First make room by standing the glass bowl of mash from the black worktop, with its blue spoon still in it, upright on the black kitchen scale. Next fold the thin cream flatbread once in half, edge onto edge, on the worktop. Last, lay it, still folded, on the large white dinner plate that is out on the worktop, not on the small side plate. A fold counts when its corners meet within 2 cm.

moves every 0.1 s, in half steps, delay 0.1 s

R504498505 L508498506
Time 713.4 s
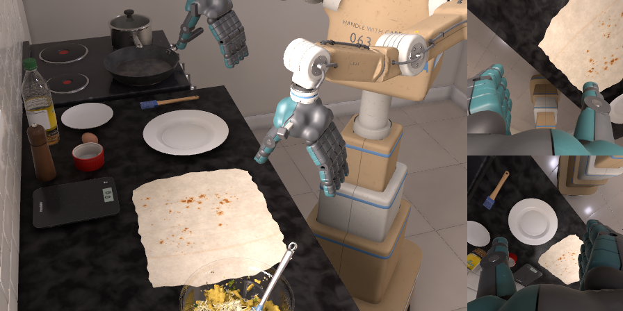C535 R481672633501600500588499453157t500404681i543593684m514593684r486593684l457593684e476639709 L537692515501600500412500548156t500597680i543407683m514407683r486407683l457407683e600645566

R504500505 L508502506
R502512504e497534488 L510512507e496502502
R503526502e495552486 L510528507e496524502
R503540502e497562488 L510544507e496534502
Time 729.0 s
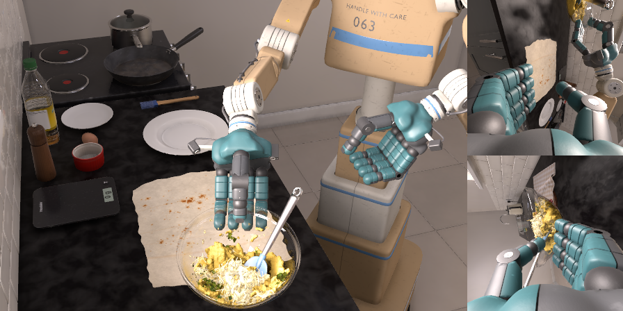C535 R501689468496548413502587548017t500487680i543530684m514530684r486530684l457529684e529657607 L572689520419557483444418489046t500537680i543465683m514465683r486465683l457465683e671702579

hold
hold
hold
hold
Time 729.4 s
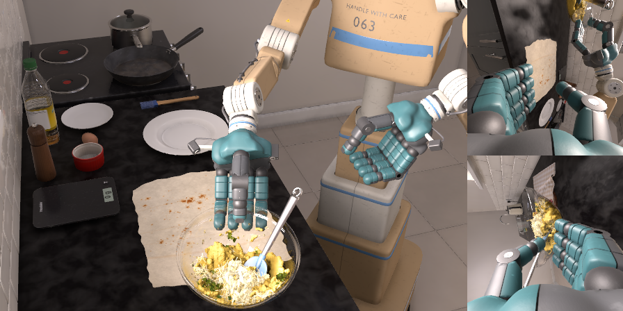C535 R501689468496548413502587548017t500487680i543530684m514530684r486530684l457529684e529657607 L572689520419557483444418489046t500537680i543465683m514465683r486465683l457465683e671702579

hold
hold
hold
hold
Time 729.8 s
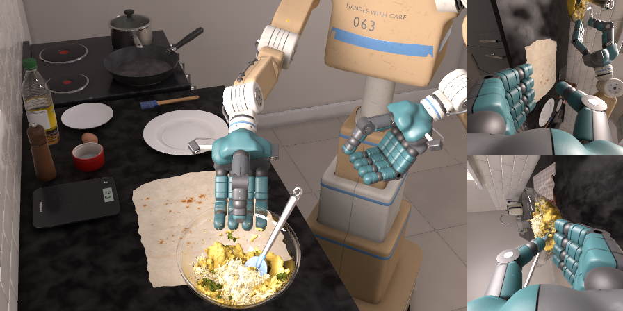C535 R501689468496548413502587548017t500487680i543530684m514530684r486530684l457529684e529657607 L572689520419557483444418489046t500537680i543465683m514465683r486465683l457465683e671702579

hold
hold
hold
hold
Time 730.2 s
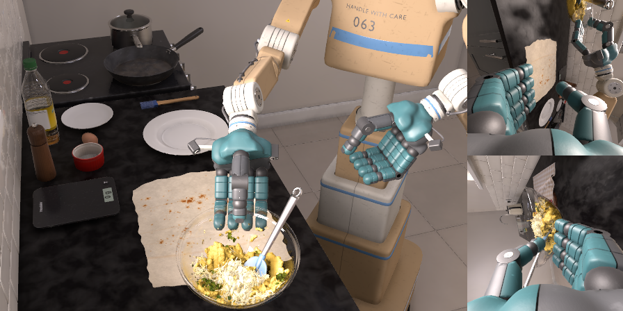C535 R501689468496548413502587548017t500487680i543530684m514530684r486530684l457529684e529657607 L572689520419557483444418489046t500537680i543465683m514465683r486465683l457465683e671702579

R495488524488500499500
R479492536488502499500
R454498558487506501500
R434498571486508502500
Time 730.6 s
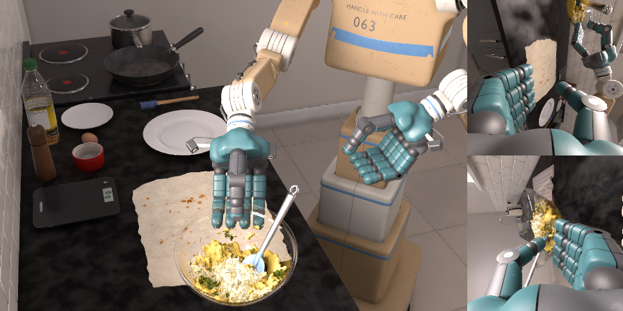C535 R497690472495549413504587549017t500487680i543530684m514530684r486530684l457529684e526665612 L572689520419557484444418489046t500537680i543465683m514465683r486465683l457465683e671702579

R423502580486508502500
R418504584487508501500
R419504585486508499500
R419504585484508501500
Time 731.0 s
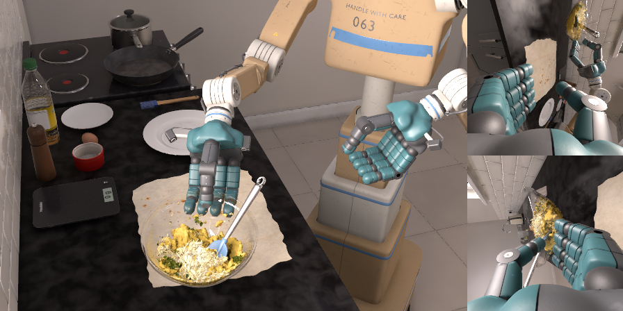C535 R482693486489548413506588547017t500487680i543530684m514530684r486530684l457529684e520674621 L572689520419557484444418489046t500537680i543465683m514465683r486465683l457465683e671702579

R420504583486508502500
R419504582486508502500
R419504582486510502500
R422504582485510504500
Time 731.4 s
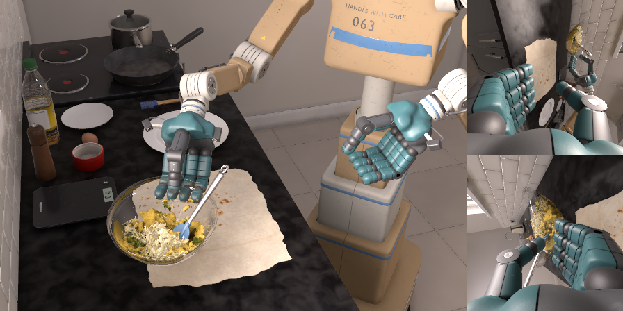C535 R461697506482546413510589544017t500487680i543530684m514530684r486530684l457529684e509683639 L572689520419557484444418489046t500537680i543465683m514465683r486465683l457465683e671702579

R426504579485510504500
R429504575486510502500
R433504570488510503500
R434504568488510503500
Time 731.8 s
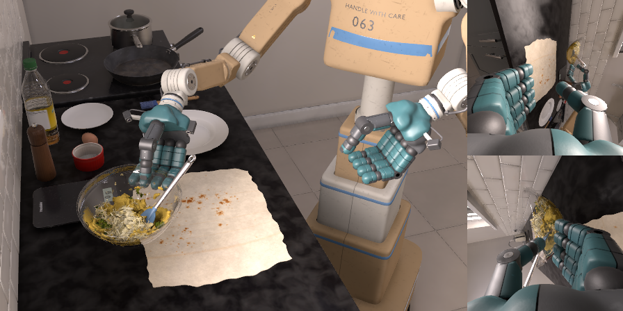C535 R446701521476544413513590542017t500487680i543530684m514530684r486530684l457529684e504685649 L571689520419557484444418489046t500537680i543465683m514465683r486465683l457465683e671702579

R435504569488510503500
R434504571486510505500
R434506571486510505500
R434506571488510503500
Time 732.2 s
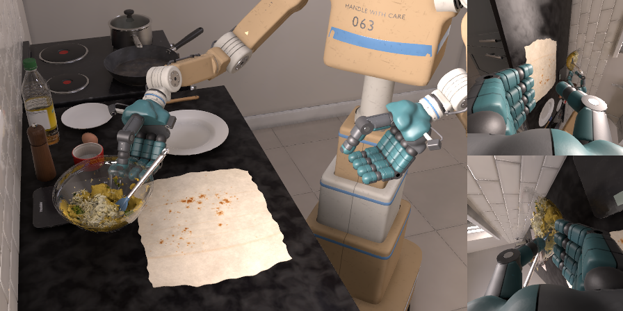C535 R428705537468542415517591539017t500487680i543530684m514530684r486530684l457529684e497685663 L571689520419557483444418489046t500537680i543465683m514465683r486465683l457465683e671702579

R435504569489512505500
R436502568488512506500
R440502566488510506500
R446502562488508506500
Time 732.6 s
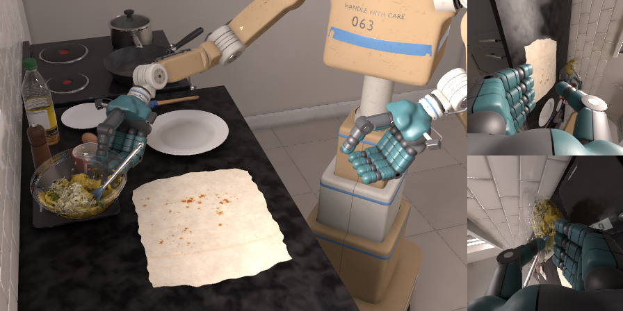C535 R412709552461541418520591536017t500487680i543530684m514530684r486530684l457529684e493683671 L571689520419557483444418489046t500537680i543465683m514465683r486465683l457465683e671702579

R462496546489506505500
R479492529489506505500
R496486512
hold
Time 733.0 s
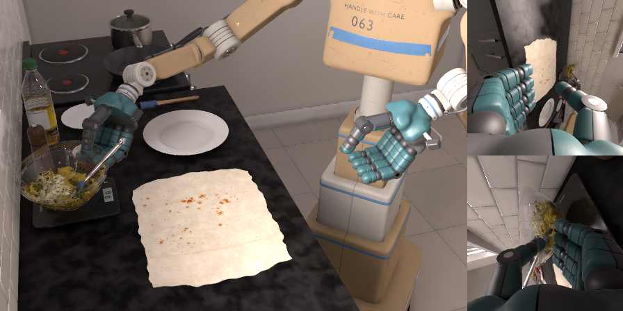C535 R403712561458541419521591535017t500487680i543530684m514530684r486530684l457529684e491681674 L571689520419557483444418489046t500537680i543465683m514465683r486465683l457465683e671702579

hold
hold
hold
R510484503490498507500
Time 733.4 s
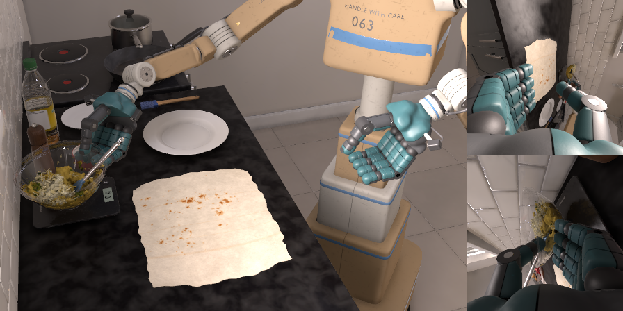C535 R403712561457540419521591534017t500487680i543530684m514530684r486530684l457529684e491681674 L572689520419557483444418489046t500537680i543465683m514465683r486465683l457465683e671702579

hold
R512484501491500509500
hold
hold
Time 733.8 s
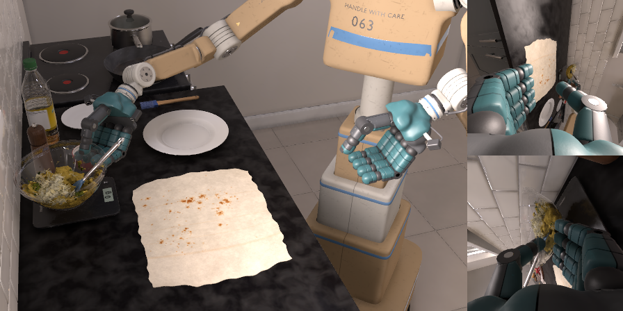C535 R402712561456540419520592535017t500487680i543530684m514530684r486530684l457529684e491681674 L571689520419557483444418489046t500537680i543465683m514465683r486465683l457465683e671702579

hold
hold
hold
hold
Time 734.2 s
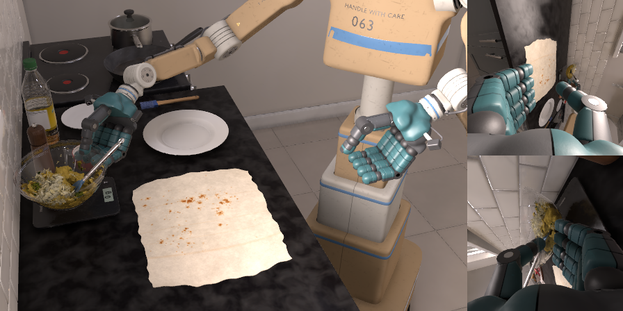C535 R403712561456540420520592535017t500487680i543530684m514530684r486530684l457529684e491681674 L571689520419557483444418489046t500537680i543465683m514465683r486465683l457465683e671702579

hold
hold
hold
hold
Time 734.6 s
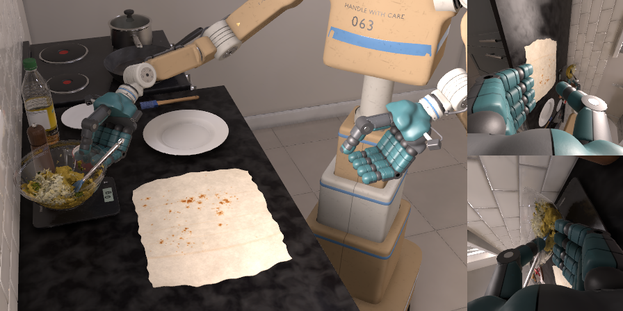C535 R403712561456540420520592535017t500487680i543530684m514530684r486530684l457529684e491681674 L571689520419557483444418489046t500537680i543465683m514465683r486465683l457465683e671702579

R513488502
R516494502
R519506501
R520514500
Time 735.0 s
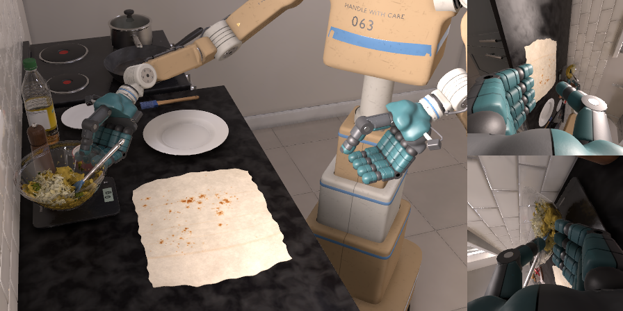C535 R403713561456540420520592535017t500487680i543530684m514530684r486530684l457529684e491682674 L571689520419557483444418489046t500537680i543465683m514465683r486465683l457465683e671702579

R520516500
R520514500
R517506500
R514502501
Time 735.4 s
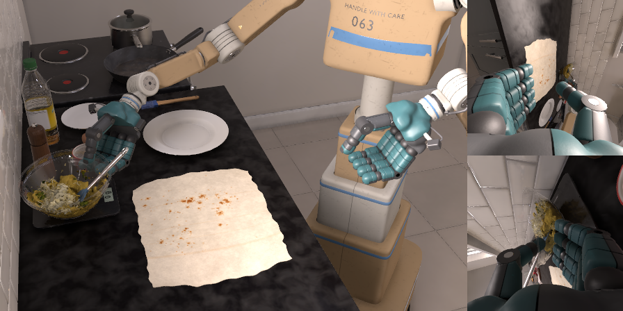C535 R404720561456540419520592535017t500487680i543530684m514530684r486530684l457529684e493684672 L571689520419557483444418489046t500537680i543465683m514465683r486465683l457465683e671702579

R513500502
R513500502
R513496502t500519491i500485496m500484496r500484496
R512496501
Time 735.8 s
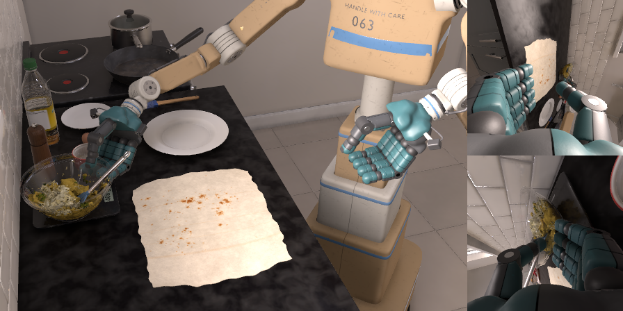C535 R405723561456538419519592533015t500489679i543529684m514529684r486529684l457529684e494685671 L572689520419557483444418489046t500537680i543465683m514465683r486465683l457465683e671702579

R512496501
hold
hold
hold
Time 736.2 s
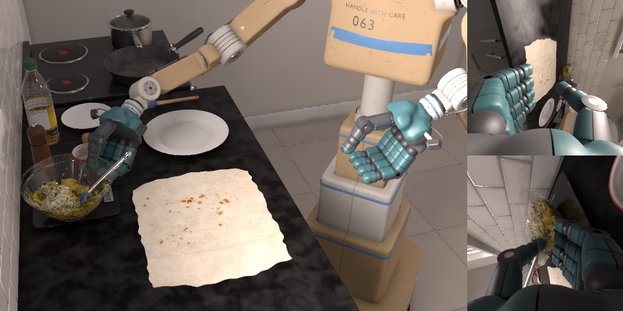C535 R405723561456538419519592533014t500489679i543529684m514529684r486529684l457529684e494685671 L572689520419557483444418489046t500537680i543465683m514465683r486465683l457465683e671702579

hold
hold
hold
hold
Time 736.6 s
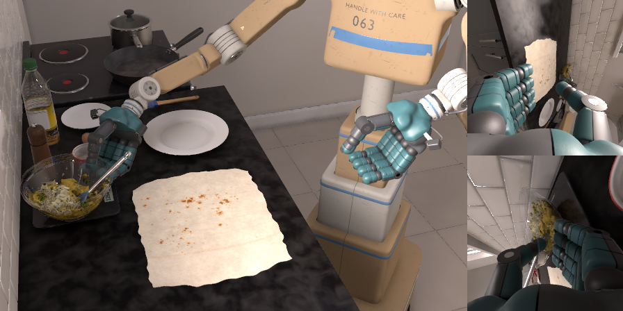C535 R405723561456538419519592533014t500489679i543529684m514529684r486529684l457529684e494685671 L572689520419557483444418489046t500537680i543465683m514465683r486465683l457465683e671702579

hold
hold
hold
hold
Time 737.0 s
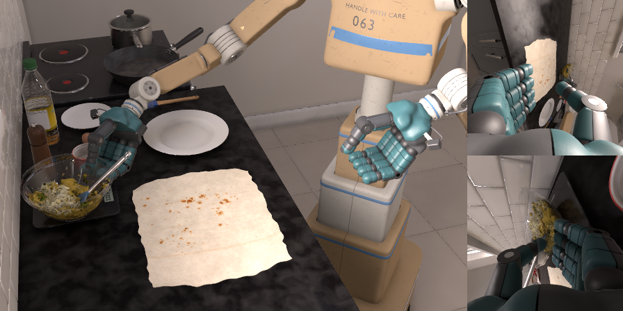C535 R405723561456538419519592533014t500489679i543529684m514529684r486529684l457529684e494685671 L572689520419557483444418489046t500537680i543465683m514465683r486465683l457465683e671702579

hold
hold
hold
hold
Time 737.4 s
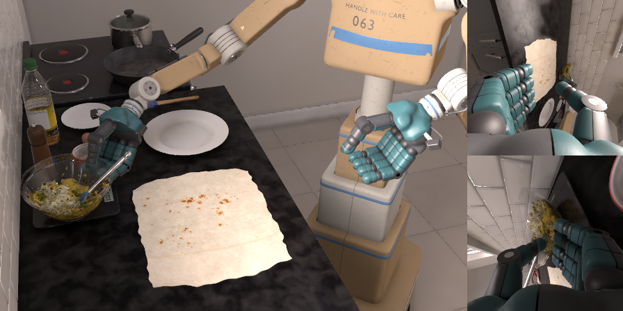C535 R405723561456538419519592533014t500489679i543529684m514529684r486529684l457529684e494685671 L572689520419557483444418489046t500537680i543465683m514465683r486465683l457465683e671702579

hold
R512494501
Rt500518491m500485495r500485495l500486496
hold
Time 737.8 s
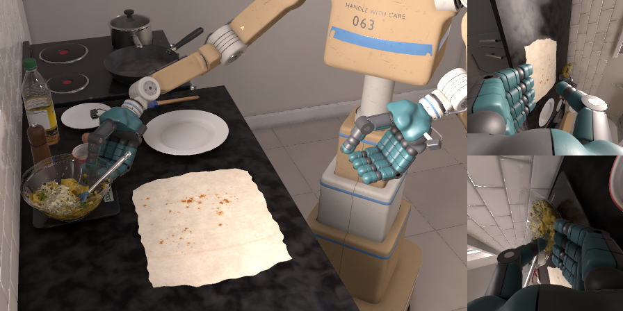C535 R405723561456538419519592533014t500489679i543529684m514529684r486529684l457529684e494685671 L572689520419557483444418489046t500537680i543465683m514465683r486465683l457465683e671702579

hold
hold
hold
hold
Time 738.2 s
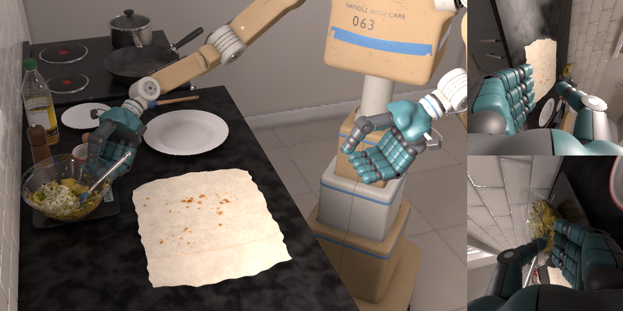C535 R405723561456538419519592533014t500489679i543528684m514528684r486528684l457528684e494685671 L572689520419557483444418489046t500537680i543465683m514465683r486465683l457465683e671702579

hold
hold
hold
hold
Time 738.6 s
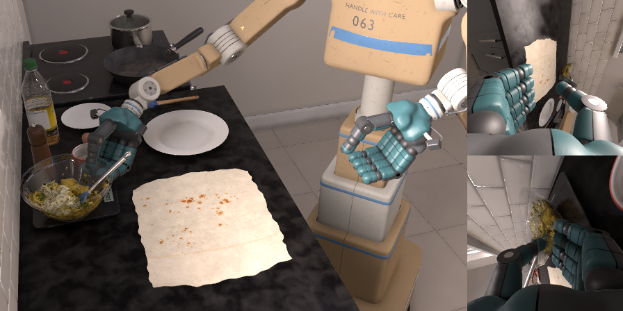C535 R405723561456538419519592533014t500488679i543528684m514528684r486528684l457528684e494685671 L572689520419557483444418489046t500537680i543465683m514465683r486465683l457465683e671702579

hold
hold
hold
hold
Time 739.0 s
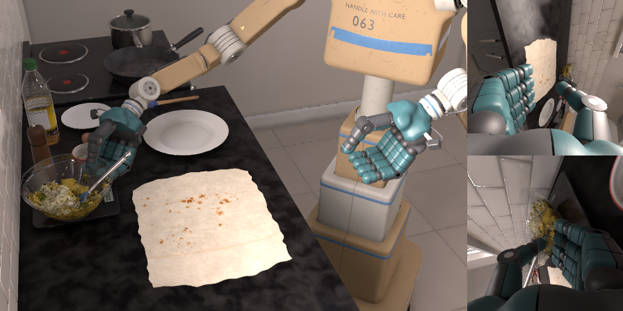C535 R405723561456538419519592533014t500488679i543528684m514528684r486528684l457528684e494685671 L572689520419557483444418489046t500537680i543465683m514465683r486465683l457465683e671702579

hold
hold
hold
hold
